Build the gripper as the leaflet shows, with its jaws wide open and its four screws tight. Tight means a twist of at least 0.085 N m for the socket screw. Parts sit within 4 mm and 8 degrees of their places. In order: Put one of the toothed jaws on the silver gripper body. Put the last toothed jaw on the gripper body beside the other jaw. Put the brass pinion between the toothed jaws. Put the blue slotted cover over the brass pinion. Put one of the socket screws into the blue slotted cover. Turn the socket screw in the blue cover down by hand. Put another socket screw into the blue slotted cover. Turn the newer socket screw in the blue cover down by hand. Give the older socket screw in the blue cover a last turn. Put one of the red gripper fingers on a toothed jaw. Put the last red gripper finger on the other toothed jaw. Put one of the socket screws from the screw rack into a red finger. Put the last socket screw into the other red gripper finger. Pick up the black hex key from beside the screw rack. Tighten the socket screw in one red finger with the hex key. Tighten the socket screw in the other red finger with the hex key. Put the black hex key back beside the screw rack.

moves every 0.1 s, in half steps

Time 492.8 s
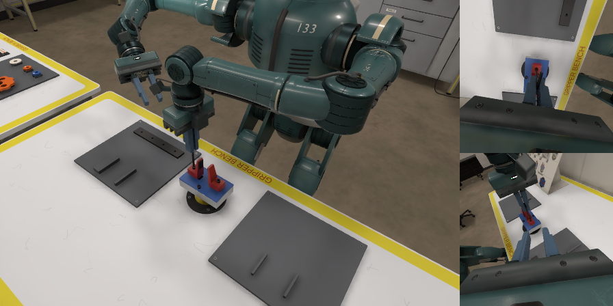C543 R456609415545547424414499449026e435580531 L483623387500600501569499572004e551570358

L500508500
L500508500
hold
L500506500500504500500
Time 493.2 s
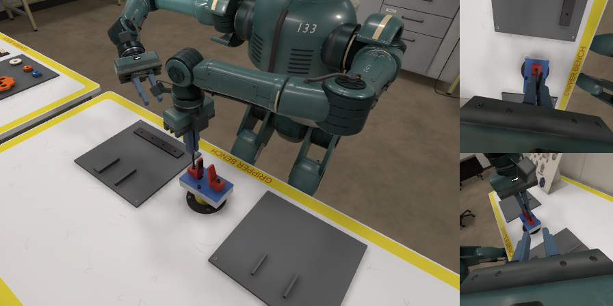C543 R456609415545547424414499449026e435580531 L483624387500600501569499572004e551571358

L500506500500522500500
L500506500500544500500
L500508500500556500500
L500508500500556500500
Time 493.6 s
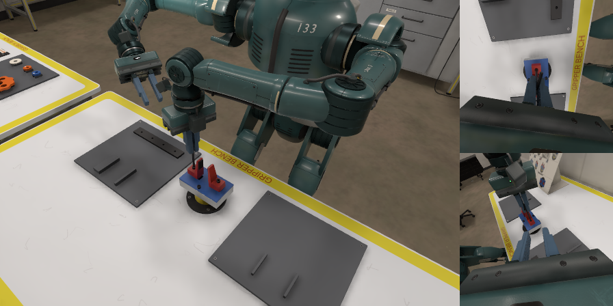C543 R456609415545547424414499449026e435580531 L483624387501600501586499552004e551571358

L500506500500558500500
L500508500500558500500
L500508500500556500500
L500508500500556500500
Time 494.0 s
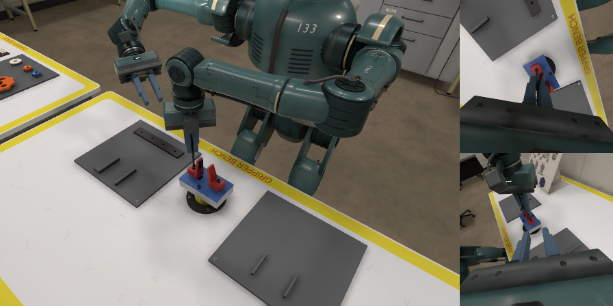C543 R456609415545547424414499449026e435580531 L483624386501600501599499513004e551572358

L500506498502558500500
L500508498502558500500
L500508500500556500500
L500506500500556500500
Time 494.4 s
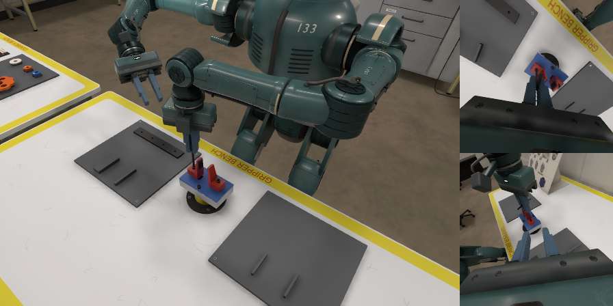C543 R456609415545547424414499449026e435580531 L483624386501600501596499471004e551572358

L500506500500558500500
L500508500500558500500
L500508500500558500500
L500506500500556500500
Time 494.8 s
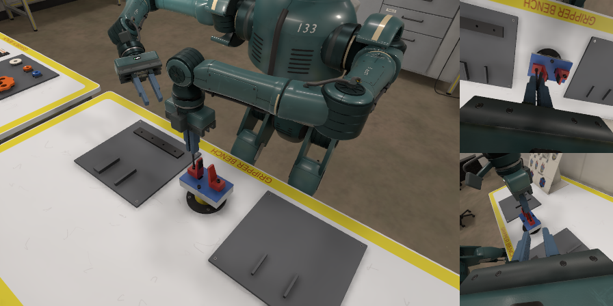C543 R456609415545547424414499449026e435580531 L482624386501600500579499439004e551573358

L500506500500556500500
L500508500500558500500
L500508500500558500500
L500508500500558500500
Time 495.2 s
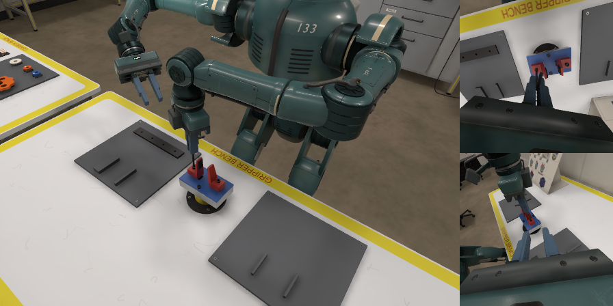C543 R456609415545547424414499449026e435580531 L482624386501600499542499409004e551573358

L500508498502556500500
L500508498502556500500
L500508500500556500500
L498508500500558500500
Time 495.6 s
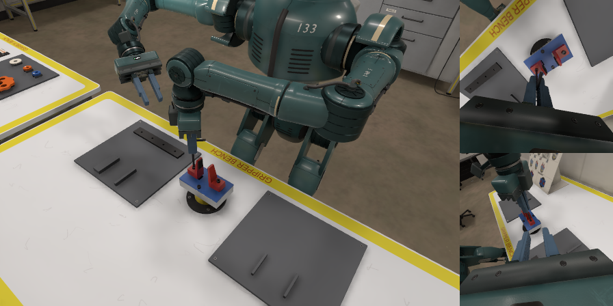C543 R456609415545547424414499449026e435580531 L481624386501600499507499400004e551574357

L498508500500558500500
L498506500500558500500
L498508500500556500500
L498508500500556500500
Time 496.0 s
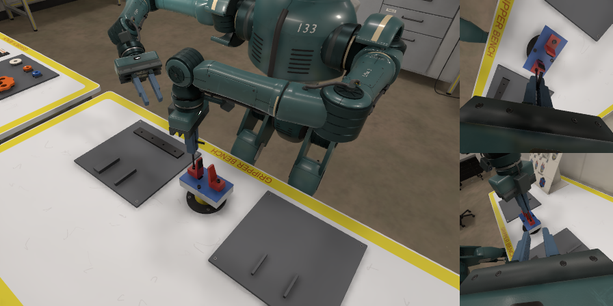C543 R456609415545547424414499449026e435580531 L481624387501600498461499408004e551574358

L500506500500558502500
L500506500500558502500
L498508500502558500500
L498508500502558500500
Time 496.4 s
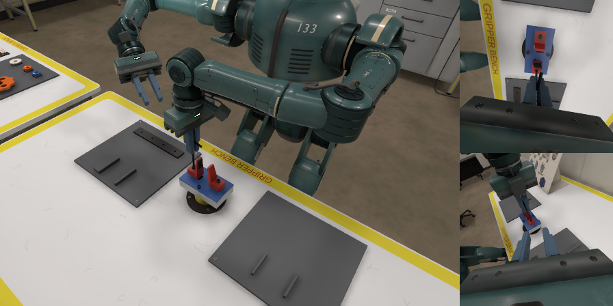C543 R456609415545547424414499449026e435580531 L481624387500600498427499432004e551575358

L498506500500556500500
L498506500500556500500
L498508500500558500500
L500508500502558502500
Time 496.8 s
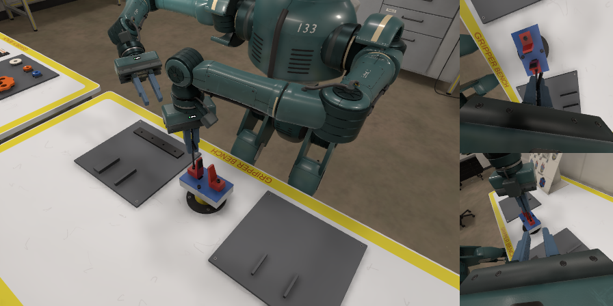C543 R456609415545547424414499449026e435580531 L481624388500600498406499467004e551575358

L500506500502558502500
L500506500500554500500
L500508500500542500500
L500508500500528500500
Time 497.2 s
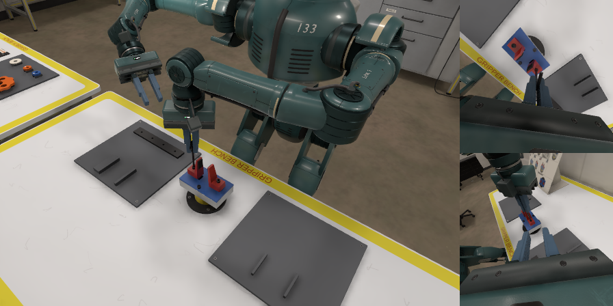C543 R456609415545547424414499449026e435580531 L481624388499600499400499503004e551575358

L500508500500522500500
L500508500500520500500
L500508500500520500500
L500508500500520500500
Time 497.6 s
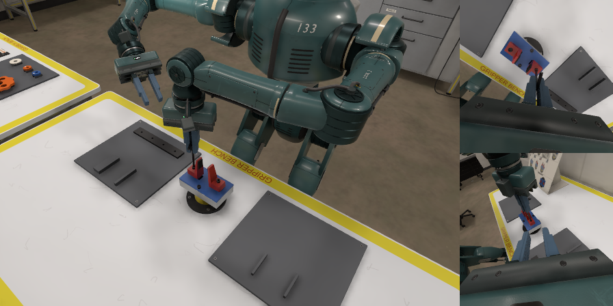C543 R456609415545547424414499449026e435580531 L481624388499600499401499516004e551575357

L500508500500520500500
L500508500500520500500
L500508500500520500500
L498508500502520498500
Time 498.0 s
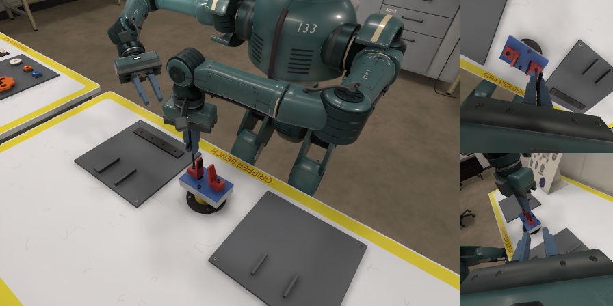C543 R456609415545547424414499449026e435580531 L482624388498600499405499530004e551575357

L498508500502520498500
L500500500500498500500
hold
hold
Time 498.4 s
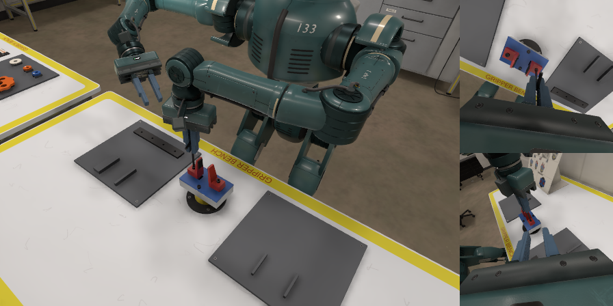C543 R456609415545547424414499449026e435580531 L482624388499600499406499534004e551575358

hold
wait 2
L500504500500502500500
L500506500500506500500
L500510500500508500500
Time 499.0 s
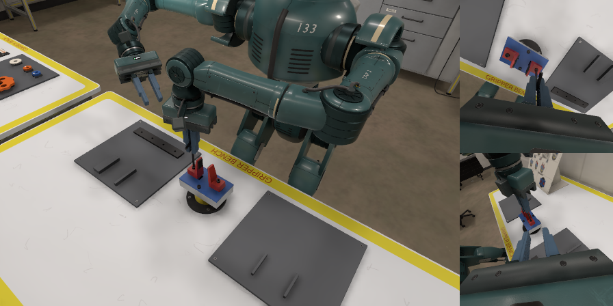C543 R456609415545547424414499449026e435580531 L482624388499600499406499535004e551575358

L500510500500508500500
L500510500500506500500
L500508500500508500500
L500508500500508500500
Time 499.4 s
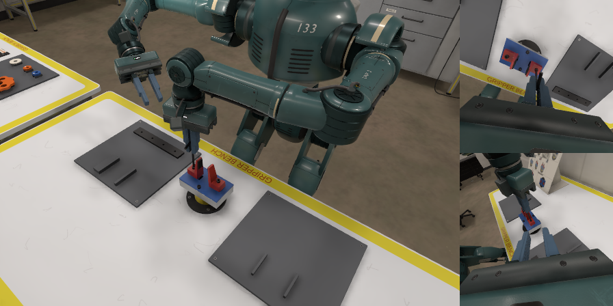C543 R456609415545547424414499449026e435580531 L482624388498600499409499541004e551575358

L500508500500508500500
hold
hold
hold
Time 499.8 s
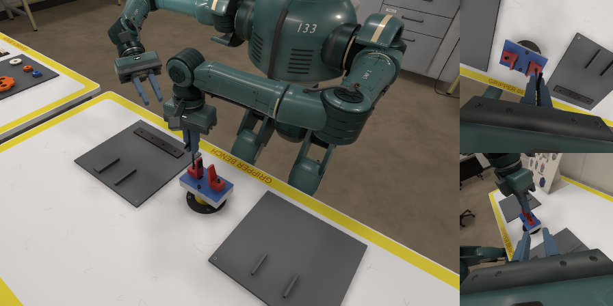C543 R456609415545547424414499449026e435580531 L482624388498600499410499543004e551576357

L500508500500504500500
L500508500500508500500
L500508500500510500500
L500508500500510500500
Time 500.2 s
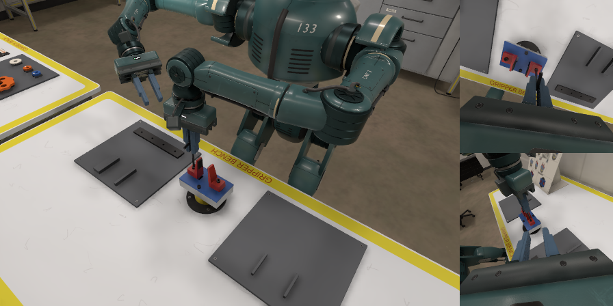C543 R456609415545547424414499449026e435580531 L482624388498600499412499548004e551576357

L500508500500512500500
L500508500500512500500
L500508500500510500500
L500506500500510500500
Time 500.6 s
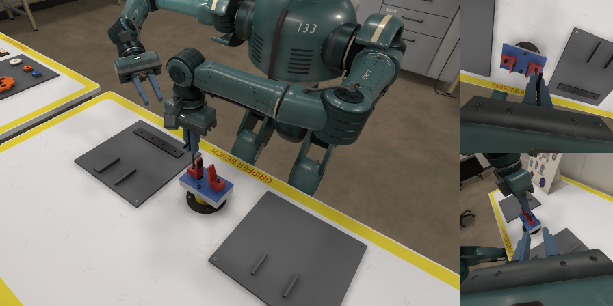C543 R456609415545547424414499449026e435580531 L482624388498600499416499554004e551576357

hold
hold
hold
L500508500500506500500
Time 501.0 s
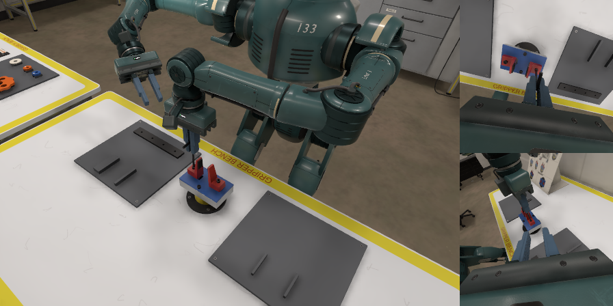C543 R456609415545547424414499449026e435580531 L482624388498600499417499556004e551576357

L498508500500512498500
L498508500500516498500
L500508500500516500500
L502508500500516502500
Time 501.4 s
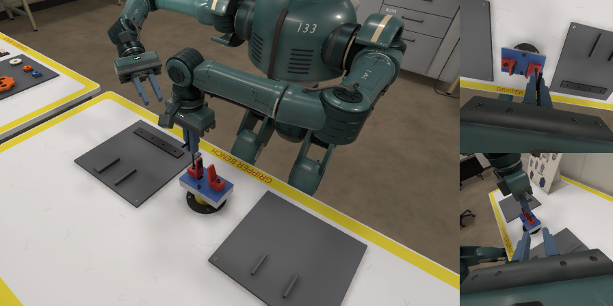C543 R456609415545547424414499449026e435580531 L482624388498600500423499564004e551576358

L500508500500516500500
L498508500500516498500
L500508500500514500500
L500508500500514500500
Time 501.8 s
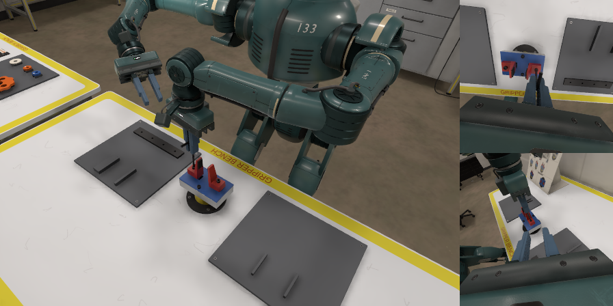C543 R456609415545547424414499449026e435580531 L482624388499600500429499570004e551576358

L500508500500514500500
L500508500500510500500
hold
hold
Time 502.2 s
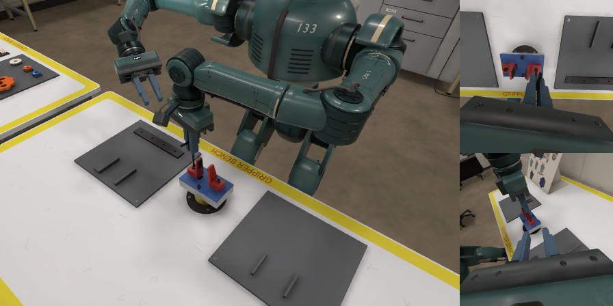C543 R456609415545547424414499449026e435580531 L482624388498600500434499575004e551576357

L500506500500494500500
L502504500500488500500
L502500500500490500500
L500496500
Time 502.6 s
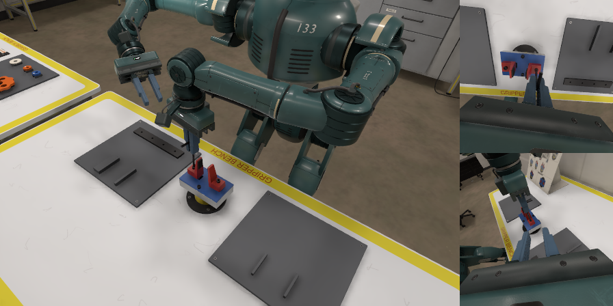C543 R456609415545547424414499449026e435580531 L482624388498600500429499571004e551576357

L500490500
L498486502
hold
hold
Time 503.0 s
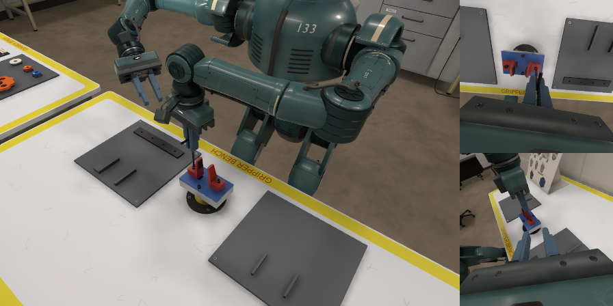C543 R456609415545547424414499449026e435580531 L482622389498600500429499571004e551575358

hold
L500498500500496500500
L500496500500490500500
L498492500500484500500
L500488500500478500500
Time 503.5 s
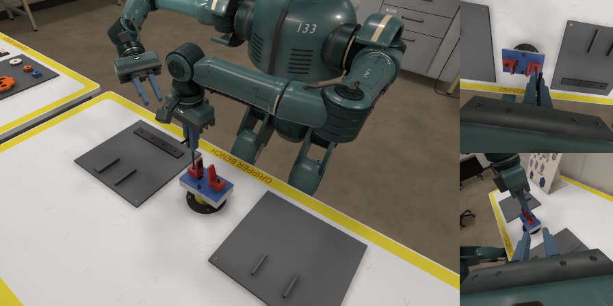C543 R456609415545547424414499449026e435580531 L482621389498600500425499566004e551574358

L500484500500470500500
L502482498500466500500
L500482500500466500500
L500482500500466500500
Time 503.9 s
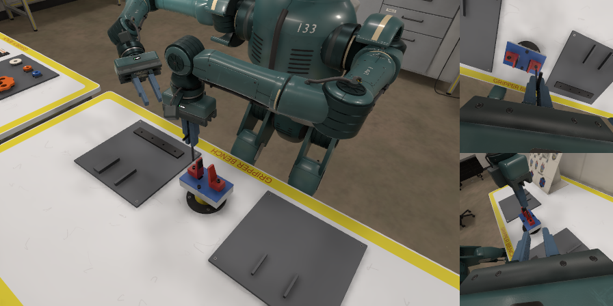C543 R456609415545547424414499449026e435580531 L482618388498600499411499546004e551572358

L498482500500466500500
L498480500500466500500
L500480500500466500500
L501482496502466500500
